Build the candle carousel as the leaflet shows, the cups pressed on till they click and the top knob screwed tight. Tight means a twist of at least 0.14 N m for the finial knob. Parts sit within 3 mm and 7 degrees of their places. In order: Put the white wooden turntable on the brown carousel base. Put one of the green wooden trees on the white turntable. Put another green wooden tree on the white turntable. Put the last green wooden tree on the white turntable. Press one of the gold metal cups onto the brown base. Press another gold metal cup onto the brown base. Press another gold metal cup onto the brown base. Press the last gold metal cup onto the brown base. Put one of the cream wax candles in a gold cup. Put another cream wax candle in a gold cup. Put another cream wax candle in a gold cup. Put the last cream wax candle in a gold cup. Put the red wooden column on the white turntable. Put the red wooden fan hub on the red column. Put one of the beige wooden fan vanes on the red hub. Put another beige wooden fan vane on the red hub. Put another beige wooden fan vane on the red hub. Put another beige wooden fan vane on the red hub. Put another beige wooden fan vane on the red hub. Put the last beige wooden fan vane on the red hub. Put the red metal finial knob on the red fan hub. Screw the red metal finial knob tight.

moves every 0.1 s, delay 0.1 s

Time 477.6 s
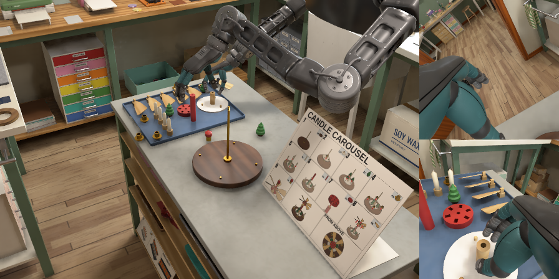C535 R502720647486589457405500530036t515521624i524572625m506572625r490540566e603627688 L488650526500600500589500546096t515512623i521394624m504394625r487393622e577624478

R499505497500500500500t500506499i500497499m500497499r500500499
Rt500504500i500495500m500495500r500501500
Ri500496500m500495500r500501500
Rm500496500r500500501
Rt500503500i500495500m500495500
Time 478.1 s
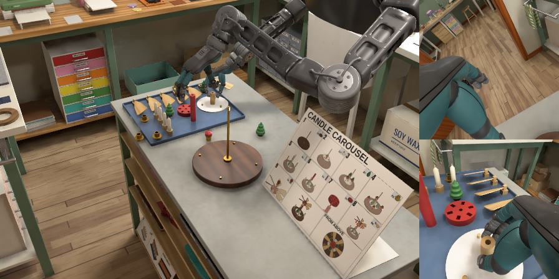C535 R502722645487589457404500529022t515528624i524565625m506565625r490541566e602629686 L488650526500600500589500546096t515512623i521394624m504394625r487393622e577624478

Rt500504500
Rm500499500
Rt500501499i500499499m500499499r500500499
R501497497t500505499i499497499m500497499r500500498 L507497494500503500500
R501492492t500508497i499495498m500495498r500500497 L520491483499509501500
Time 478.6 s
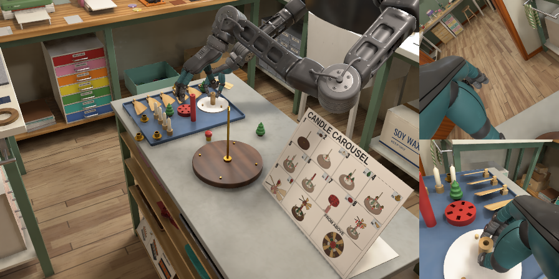C535 R502722645487589457404500530017t516530624i524563625m506562625r490540566e602629686 L488650526500600500589500546096t515512623i521394624m504394625r487393622e577624478

R501488487r500500497 L531487472499513502500
R501486485t501507498r500500497 L537487467499516502500
R501480482500499500500t501506499i499497499r500500497 L538486466500517502500
R503472476500498500500t501507499i499496499r500500497e506494502 L539485465500517502500e554484460
R508464468500495500500t501508498r500500497 L537485465500517502500e556479463
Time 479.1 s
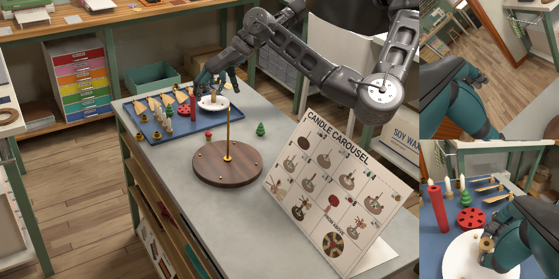C535 R503714638487589457404500529015t515531624i524562625m507560625r490540561e605629685 L505643511496600499597504522096t515512623i521394624m504394625r487393622e595622461

R514461460500491500500t501509498r500501497 L536485464500517502500e558475467
R516462455499486500500i500495499m499496499r500501497 L536485464500517502500
R515464452499482500500 L537484464500517502500
R512464452500479500500r500501498 L537485465501517502500
R511465452500478500500 L538487464501517502500
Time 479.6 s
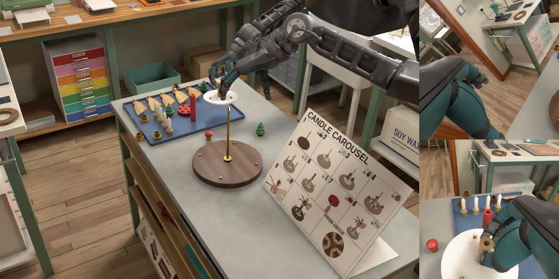C535 R510695616497589455400500507014t515532624i524562625m506560625r490541557e604623691 L524635493491600500599509491096t515512623i521394624m504394625r487393622e625609445

R509466451499478500500e450494520 L538487464501517502500
R508467450499479500500e443499514 L538486465501517502500
R506467449500479500500 L538485464501516502500
R505468449500479500500 L537485462502516502500
R503467450499478500500 L536485462502516502500
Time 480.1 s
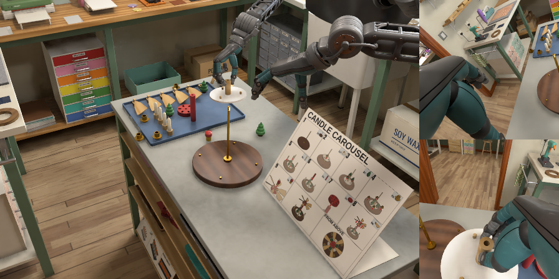C535 R515677590514589457405500469014t515532624i524562625m506560625r490542556e578622699 L543628475488599504592513462096t515512623i521394624m504394625r487393622e656584443

R501466451499479500500e445519479 L535484463502516502500
R499466452500480500500e461535464 L533485468502515502500
R499467449499480499500e462537454 L528488473502513502500
R497468450499479499500e454528451 L519492482501510501500
R494467453500481500500 L509496491
